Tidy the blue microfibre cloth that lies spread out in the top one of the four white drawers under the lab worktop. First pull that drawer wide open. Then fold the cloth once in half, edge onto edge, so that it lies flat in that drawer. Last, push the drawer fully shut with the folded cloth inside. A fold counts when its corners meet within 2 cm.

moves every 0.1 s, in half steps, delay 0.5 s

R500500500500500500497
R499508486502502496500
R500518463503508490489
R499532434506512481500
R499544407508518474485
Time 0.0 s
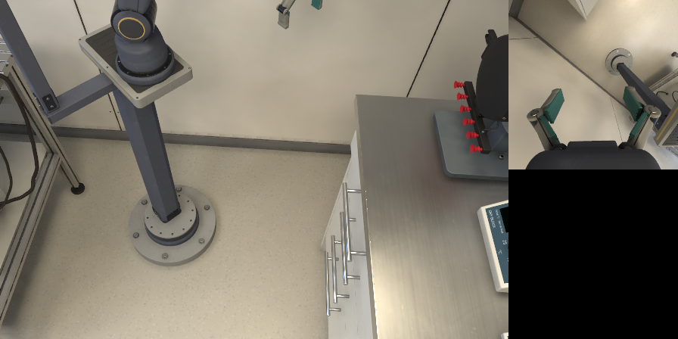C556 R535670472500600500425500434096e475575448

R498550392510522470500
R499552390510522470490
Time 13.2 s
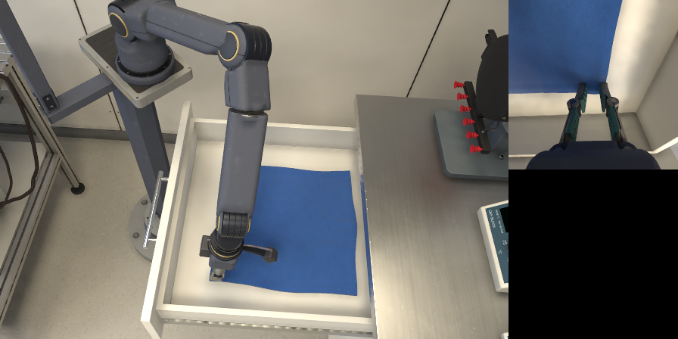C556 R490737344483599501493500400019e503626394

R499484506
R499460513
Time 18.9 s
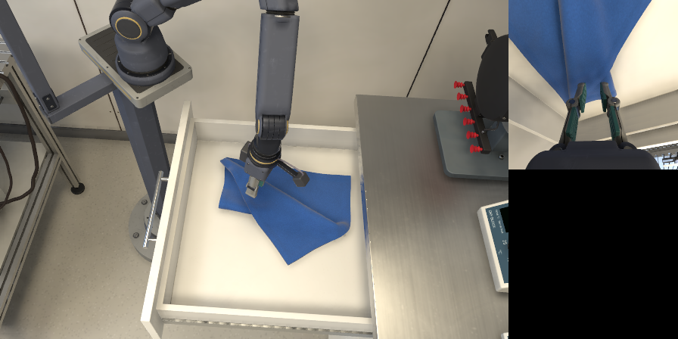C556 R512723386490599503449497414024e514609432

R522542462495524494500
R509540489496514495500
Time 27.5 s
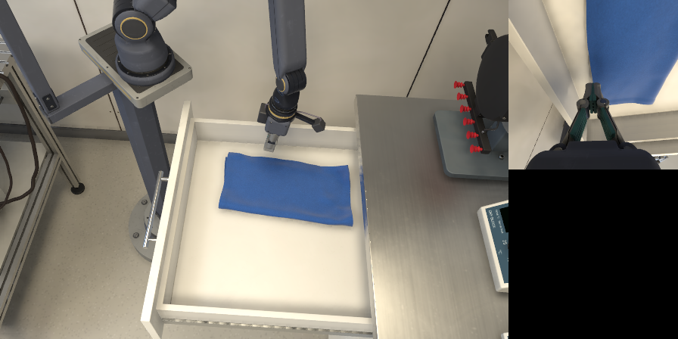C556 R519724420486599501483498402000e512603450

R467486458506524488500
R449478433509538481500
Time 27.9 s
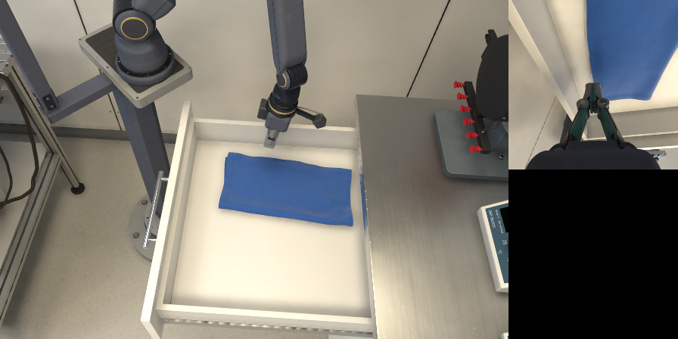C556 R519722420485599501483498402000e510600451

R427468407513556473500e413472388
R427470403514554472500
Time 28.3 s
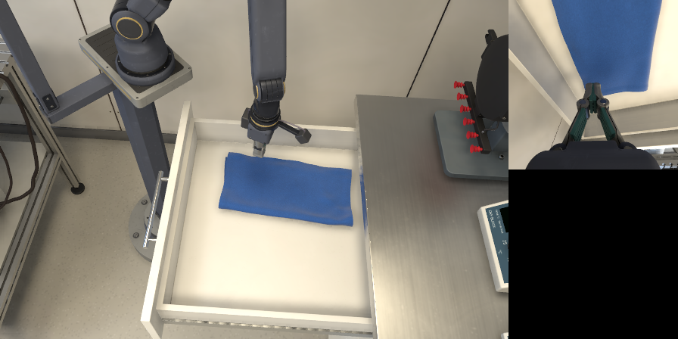C556 R510718408498600509461507408000e505595438

R410476427514556475500
R398482445512548476500
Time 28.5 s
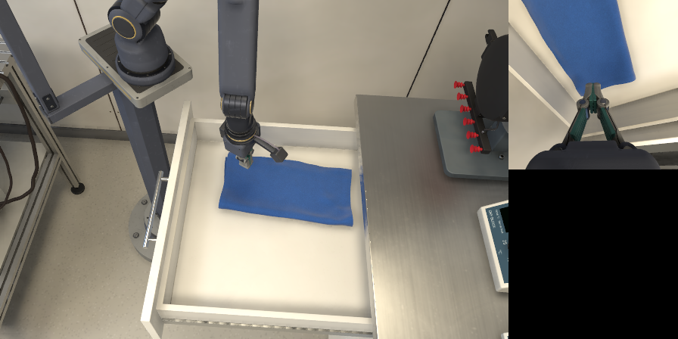C556 R502714398511599513444516419000e496591424

R385488465510542480500
R380496488510538483500
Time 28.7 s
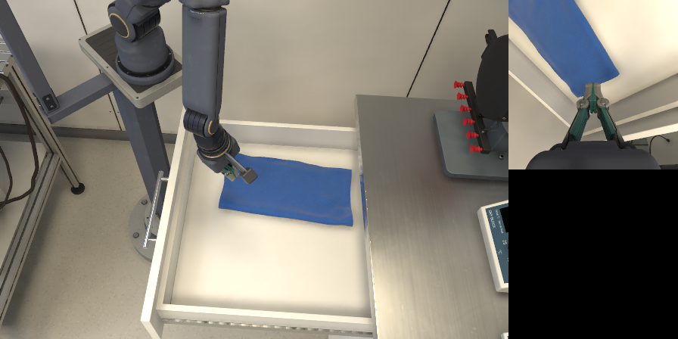C556 R494711387524596515430528434000e486589412

R379504504508534484500
R391524510508532484500
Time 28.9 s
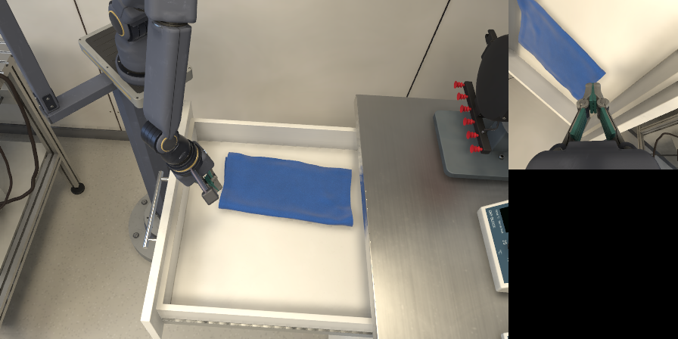C556 R485708378538592513421539453000e478589404

R411544510507528485500
R441564508506520491500
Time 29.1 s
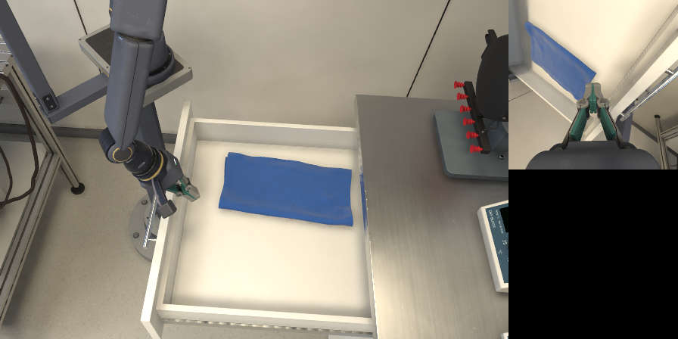C556 R473706372548587510418548469000e470591397

R471580504505512496500
R491586501502506499500
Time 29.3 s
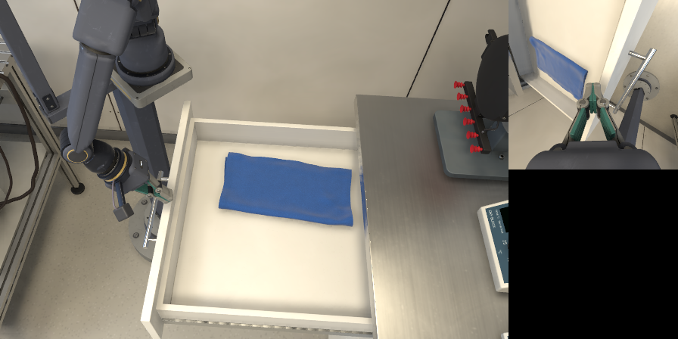C556 R459706372555584505418555483000e461593392

R503584500500506500500
R504570499500506500500
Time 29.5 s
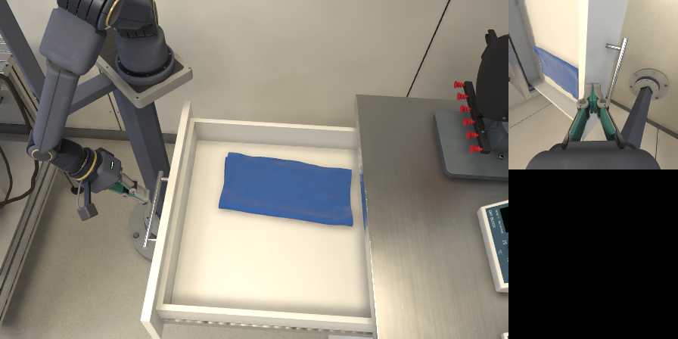C556 R447709373560580501420560494000e452598385

R502550499500504500500
R500526500
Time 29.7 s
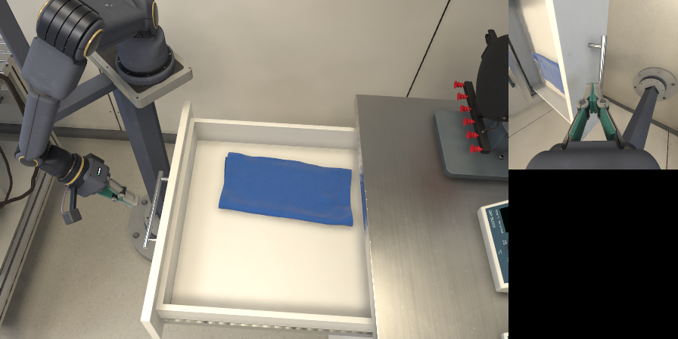C556 R442717373563577498423563501000e444605379

hold
hold
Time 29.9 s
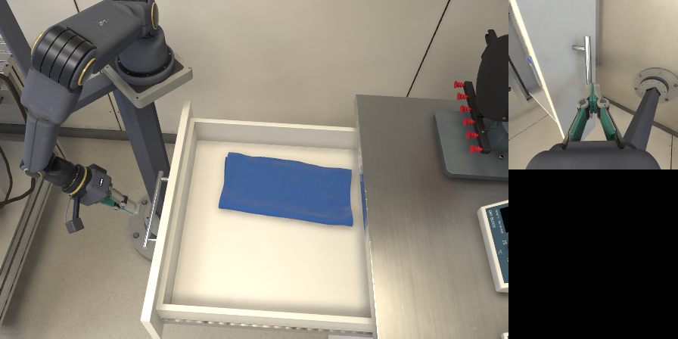C556 R442727374564577497423564503000e440614374

hold
R516500498
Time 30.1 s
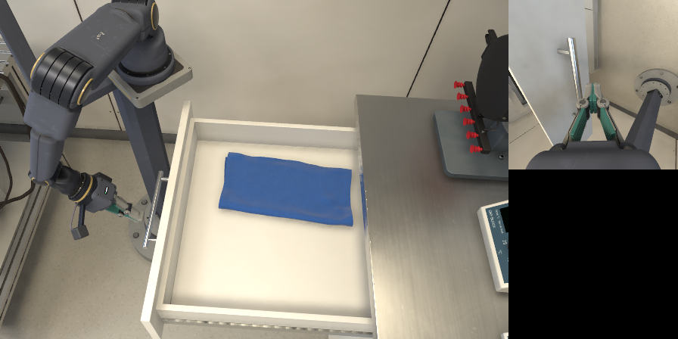C556 R442734374564577496424564504000e438622371

R530500498
R540500498
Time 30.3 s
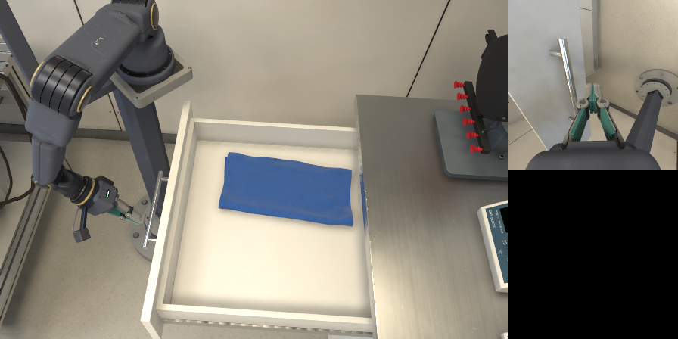C556 R442736374564576496424564505000e437625370

R548500497
R562498497
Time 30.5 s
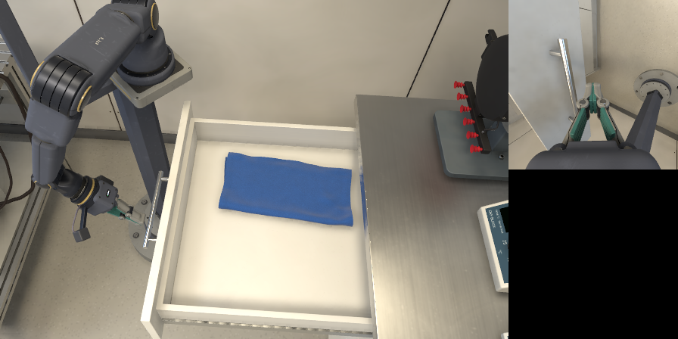C556 R442736373564577496423564505000e437625370

R581498496
R595498495
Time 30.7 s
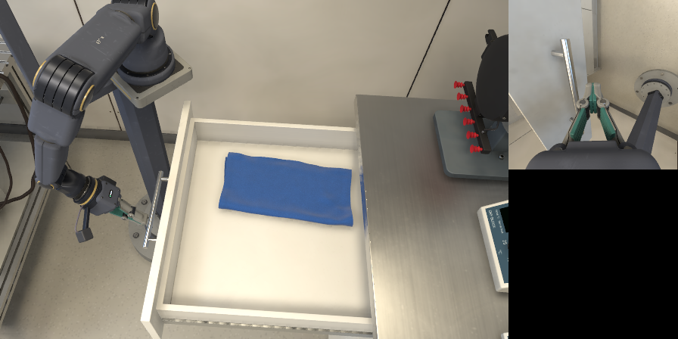C556 R445736373564577496423564505000e438624370

R604498493
R610498494
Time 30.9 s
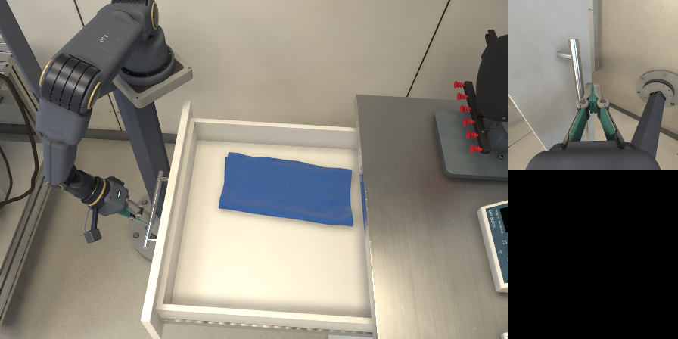C556 R448736373563577495423564505000e440624370

R607498494
R607498494e566492516
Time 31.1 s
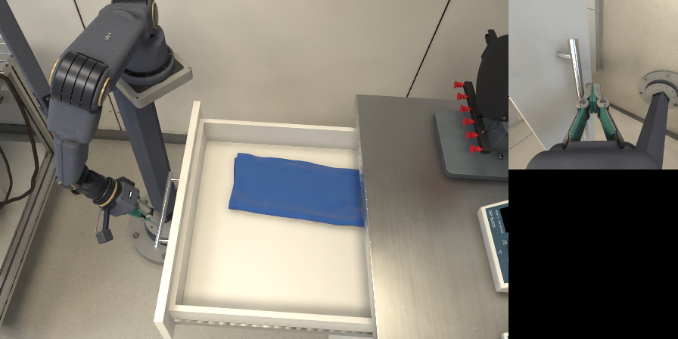C556 R456736373563577495423564505000e444622370

R609498493e566494519
R610496494e560494521
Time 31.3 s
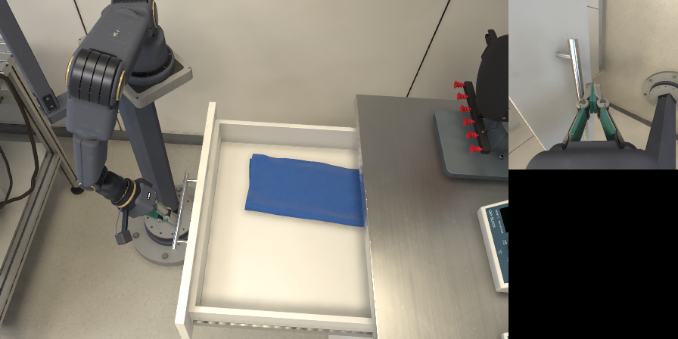C556 R466736372563577495423563505000e450621371

R609496493e555496522
R609496493e554498523
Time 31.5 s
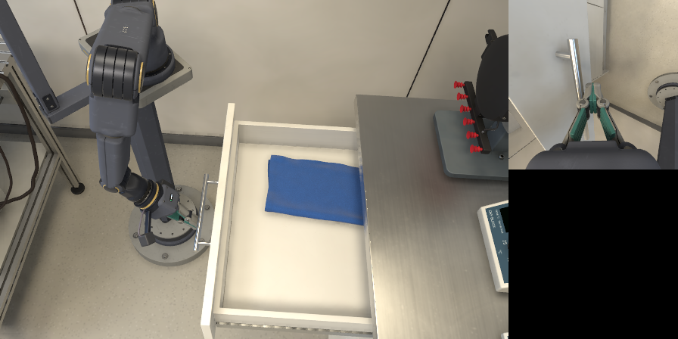C556 R481736371563577496423563505000e460619373

R609496493e551500522
R607496494e546502523
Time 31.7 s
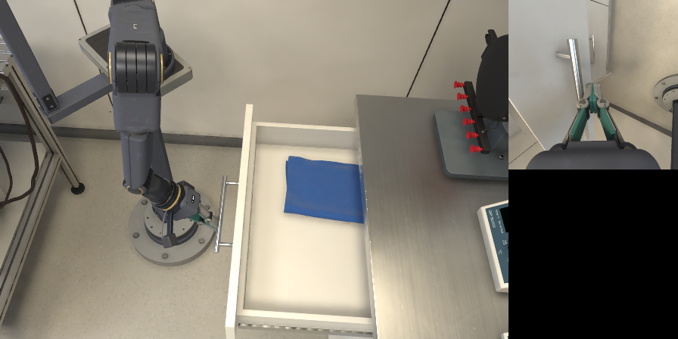C556 R490736370563577496423563505000e464619374

R607494494e543506521
R607494494e540510521
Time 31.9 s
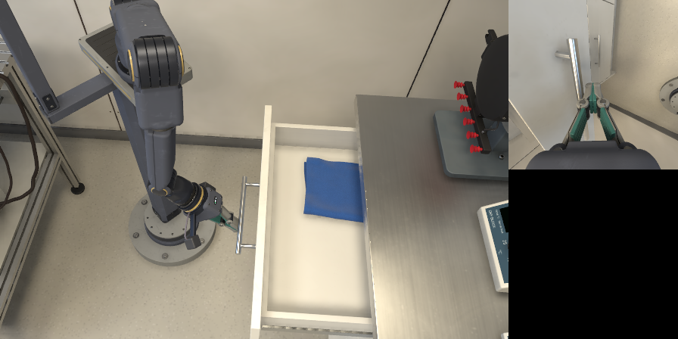C556 R502736370563577496423563505000e471618376

R606496492e539514519
R601496493e533516515
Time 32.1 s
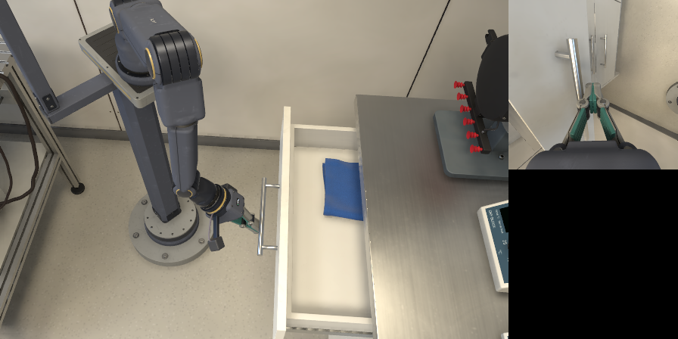C556 R514737369563577496423563505000e477618379

R593494492e528518512
R580494494e521518509
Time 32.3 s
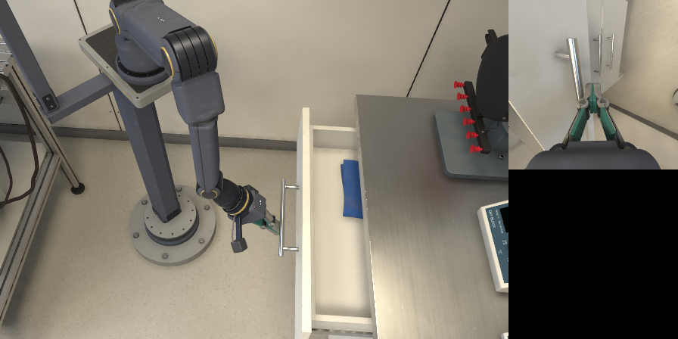C556 R525737368563577496423563505000e483619381

R562494494e516516505
R542498497
